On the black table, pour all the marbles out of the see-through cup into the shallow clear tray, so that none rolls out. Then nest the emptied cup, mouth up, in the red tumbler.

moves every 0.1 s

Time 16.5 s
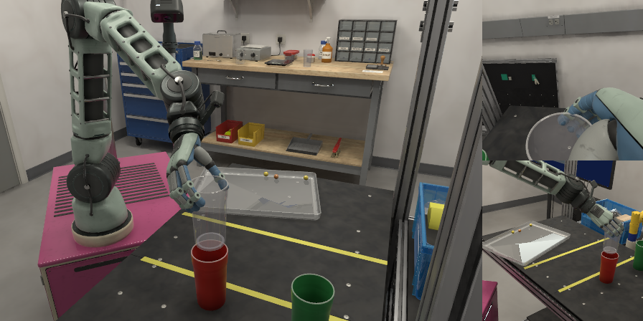C524 R488569388560570462447499415057t513505604i518574605m503575605r490574602l477571592e405503501

R498516498
R499518501
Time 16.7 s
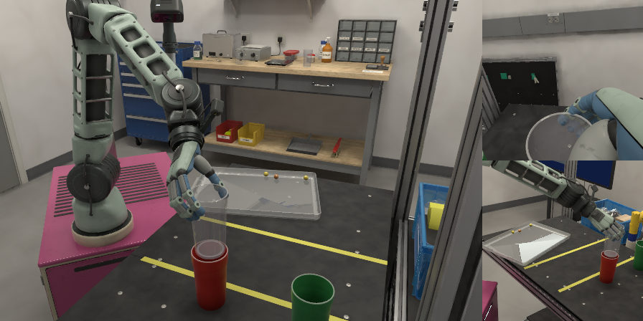C524 R487573387560570462447499415057t513505604i518574605m503575605r490574602l477571592e407504500

R499521501
R500522501
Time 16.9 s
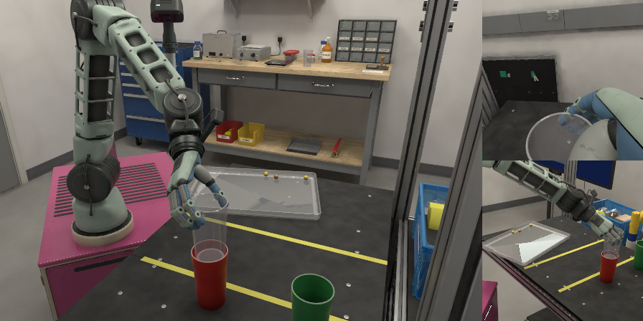C524 R487578387560570462447499415057t513505604i518574605m503575605r490574602l477571592e410504501

R500521502
R499516501
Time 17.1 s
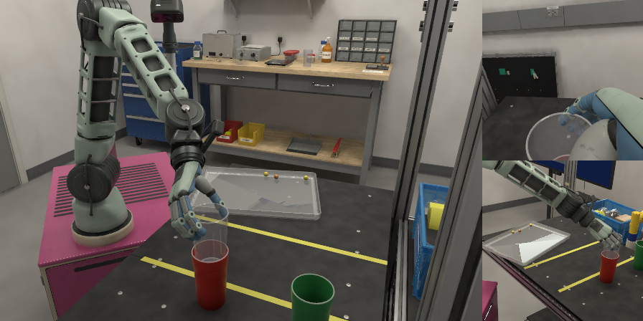C524 R487582387560570462447499415057t513505604i518574605m503575605r490574602l477571592e413505501

R499511501
hold
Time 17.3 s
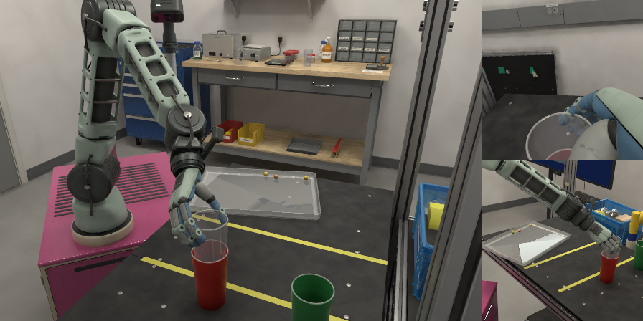C524 R487585387560570462447499415057t513505604i518574605m503575605r490574602l477571592e415505501

R500500501
R500499501
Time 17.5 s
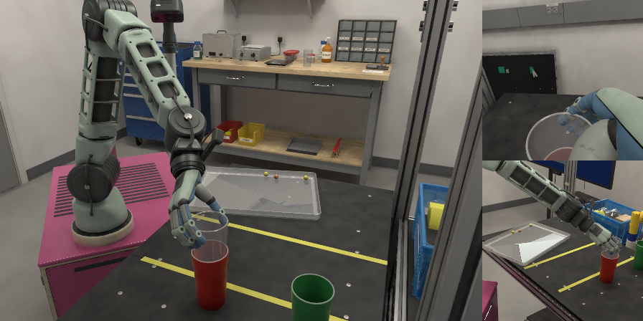C524 R487586387560570462447499415057t513505604i518574605m503575605r490574602l477571592e416505501

hold
hold
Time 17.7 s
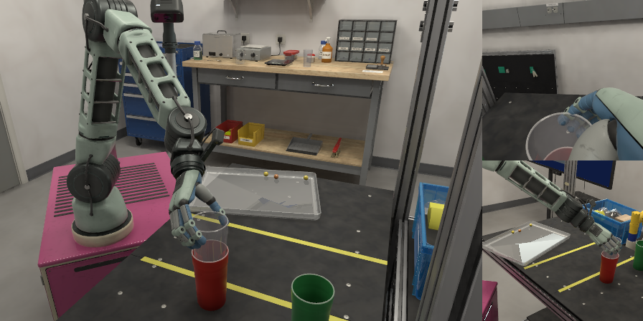C524 R487586387560570462447499415057t513505604i518574605m503575605r490574602l477571592e416505501

R499500501
R499501501
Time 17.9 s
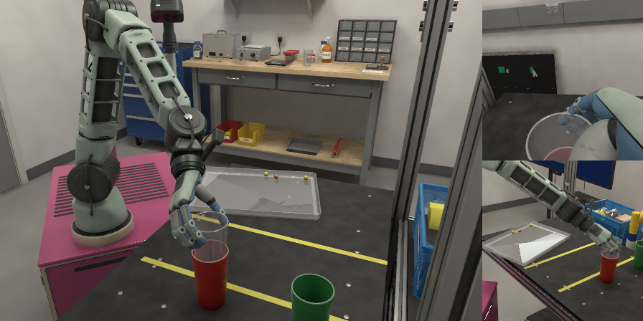C524 R487587387560570462447499415057t513505604i518574605m503575605r490574602l477571592e416505501

R500502501
R500502500
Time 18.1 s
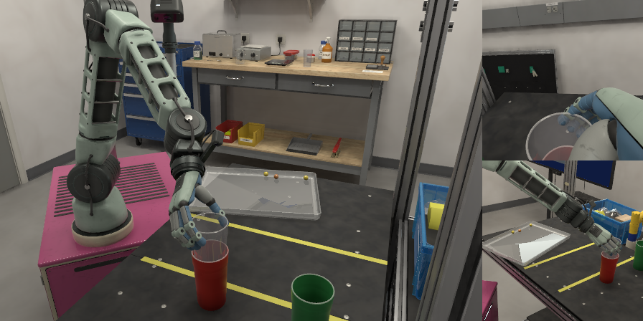C524 R487587387560570462447499415057t513505604i518574605m503575605r490574602l477571592e417506501

R500502500
R499502501
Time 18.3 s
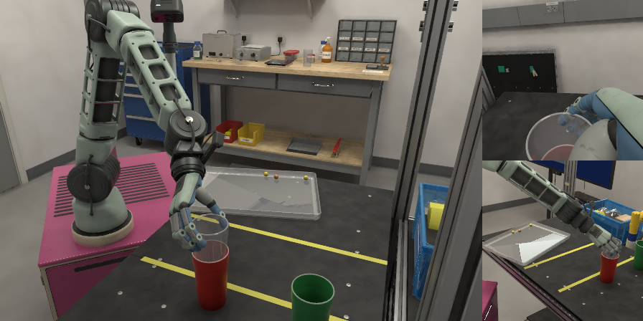C524 R487588387560570462447499415057t513505604i518574605m503575605r490574602l477571592e417506501

R500499501
R500498501
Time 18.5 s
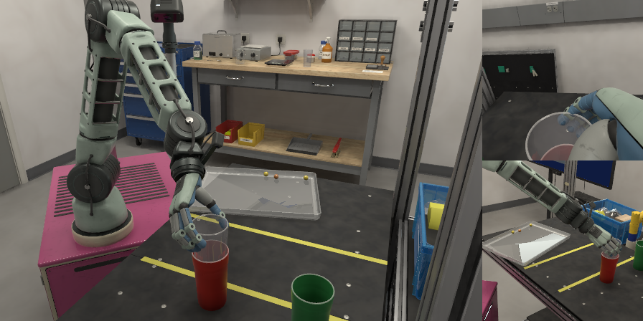C524 R487588387560570462447499415057t513505604i518574605m503575605r490574602l477571592e417506501

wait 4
R499499501t500524497m500492499r500496500
R498499501t500511500i500494500m500496500r500498500
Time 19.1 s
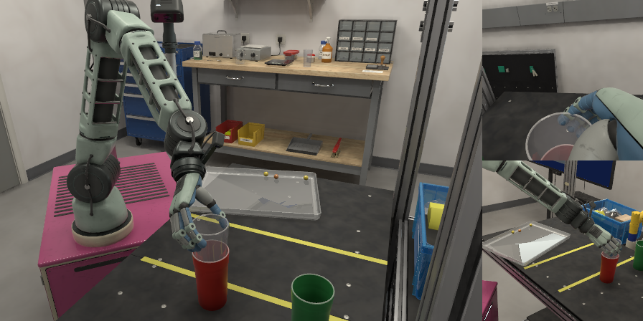C524 R487588387560570462447499415057t513505604i518574605m503575605r490574602l477571592e417506501

R498499502t500499500i500501500m500501500r500501500
R498499502t500499500i500502500m500502500r500502500l500502500
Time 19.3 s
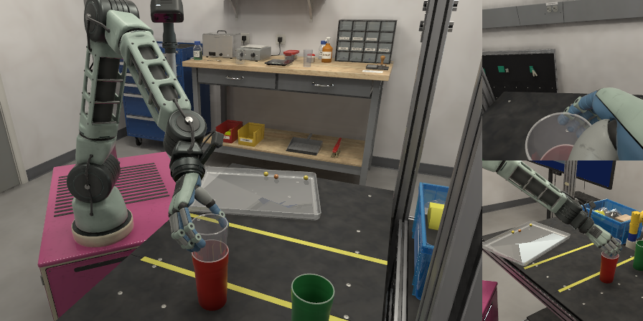C524 R487588387560570462447499415059t513503604i518575605m503576605r490574602l477571592e417506501

R498499502t500498500i500503500m500503500r500503500l500504500
R498498502t500497500i500504500m500504500r500504500l501502500
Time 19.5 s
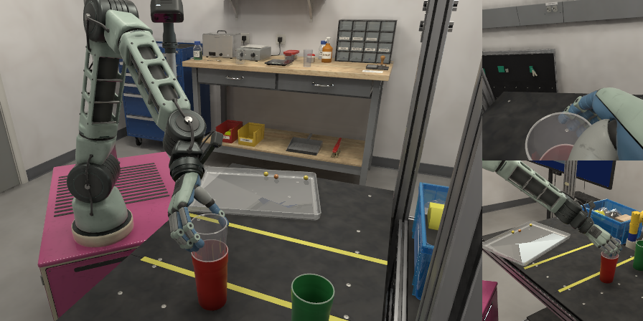C524 R487588387560570462447499415062t513502604i518577605m503577605r490575602l477574592e416506501

R496496503t500490500i500509500m500509500r500509500l500508497
R493492505t500487499i500509500m500511500r500511500l500513494
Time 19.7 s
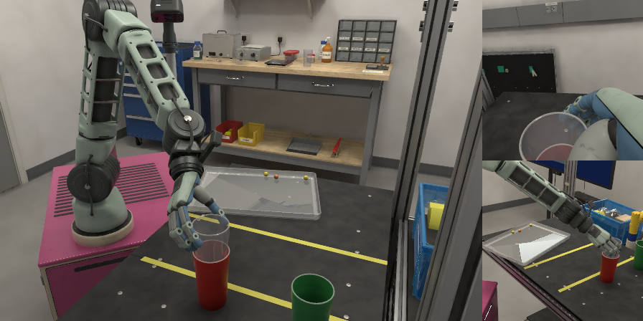C524 R486587388560570462447499415070t513498605i518581605m503581605r490579602l477575591e415505501

R487483508
R482474511t499496499i500504499r500505500
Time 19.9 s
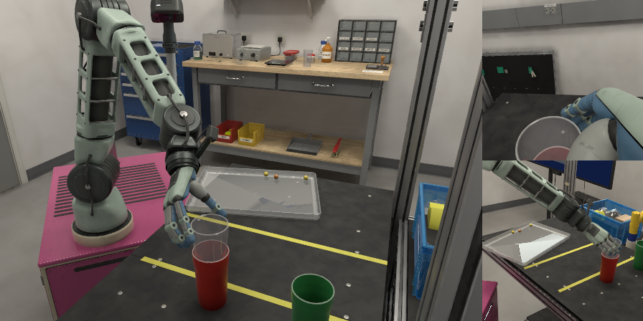C524 R484584389560570462447499415081t513490603i518587605m503588605r489586602l477586587e409504501

R479465514r500504500
R479460515
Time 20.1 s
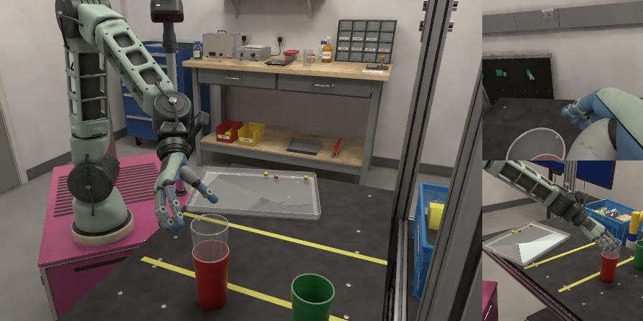C524 R479577392560570462447499415081t513489603i518588604m503589605r489589602l477587586e397502500

R480457513
R484458510
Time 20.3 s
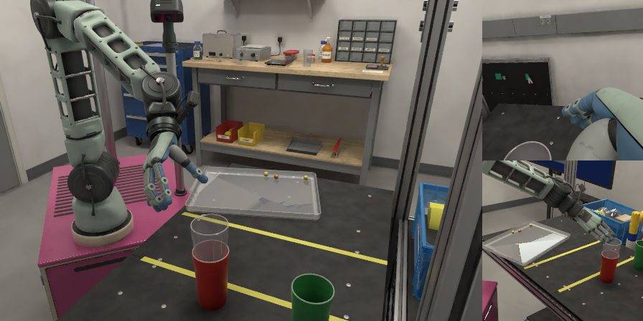C524 R475568395560570462447499415081t513489603i518589604m503589605r489590602l477588586e383502499

R489467508
R494479505
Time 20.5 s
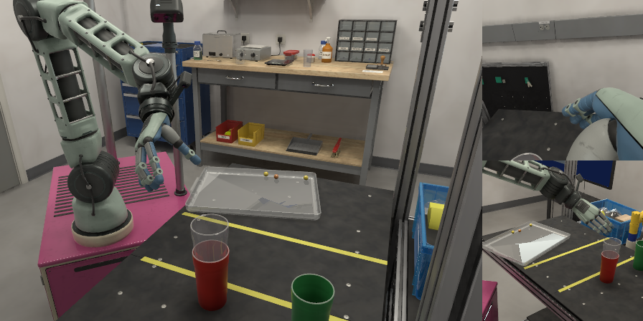C524 R472560397560570462447499415081t513489603i518589604m503589605r489590602l477588586e376502498

R498489503e490501496
hold
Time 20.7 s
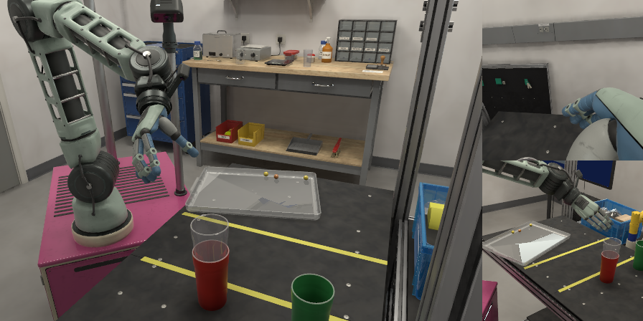C524 R471558397560570462447499415081t513489603i518589604m503589605r489590602l477588586e373503498

hold
hold
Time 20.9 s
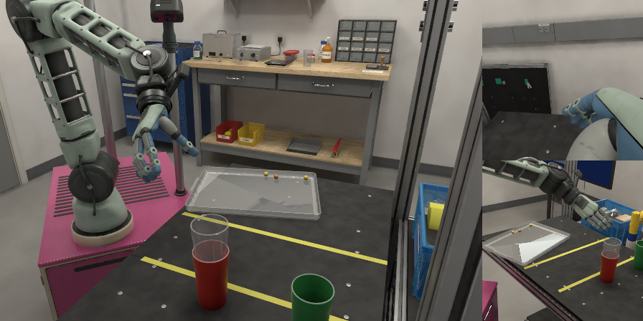C524 R471558397560570462447499415081t513489603i518589604m503589605r489590602l477588586e373503497

hold
R500499501
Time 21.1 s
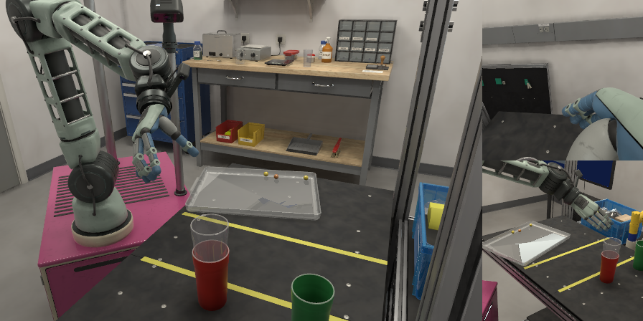C524 R471558397560570462447499415081t513489603i518589604m503589605r489590602l477588586e373503497

hold
hold
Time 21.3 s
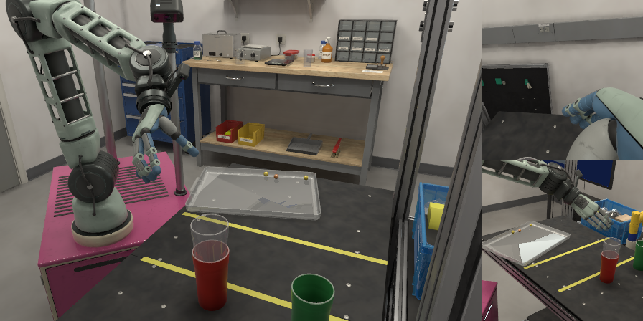C524 R471558397560570462447499415081t513489603i518589604m503589605r489590602l477588586e373503497

hold
hold
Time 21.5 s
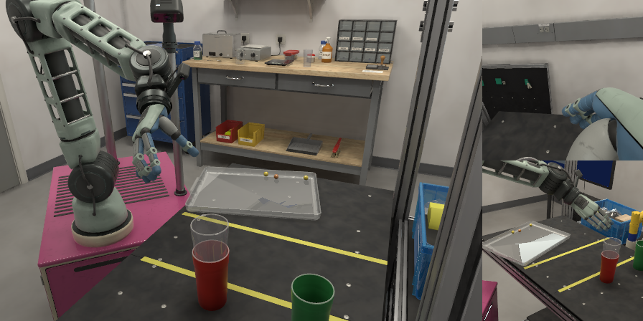C524 R471558397560570462447499415081t513489603i518589604m503589605r489590602l477588586e373503497

done
